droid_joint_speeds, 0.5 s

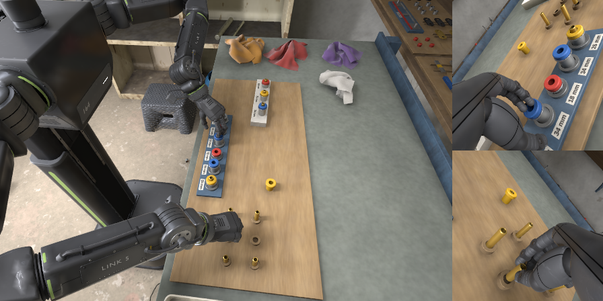R joints 91 71 -114 109 67 -27 22, 519 -280 920, 9 5 -99, 88 47 10, 2, tips 12 31 105, 21 48 106, 5 44 104, -8 34 49, -18 34 44. L joints 92 38 -112 128 39 -60 80, 430 41 936, 1 -1 -100, -88 48 -2, 39, tips 13 -13 105, 20 -65 105, 5 -65 105, -8 -33 56, -17 -33 50. Torso joints 745. Base. Camera 554 -509 1539, -9 61 -79, 99 12 -2

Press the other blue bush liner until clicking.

[0.01, 0.01, 0.00, 0.01, 0.00, 0.00, 0.00, 1.00, 0.000, 0.003, -0.001, 0.000, 0.000, 0.000, 0.000, 0.000, 0.000, -0.002, 0.003, -0.003, 0.000, 0.002, -0.001, 0.08, -0.12, 0.07, -0.14, 0.18, 0.02, -0.07, 0.39, 0.000, 0.005, 0.000, 0.000, -0.010, 0.001, 0.000, -0.011, 0.000, 0.000, 0.000, 0.000, 0.000, 0.000, 0.000, -0.002, 0.000, 0.000, 0.000]
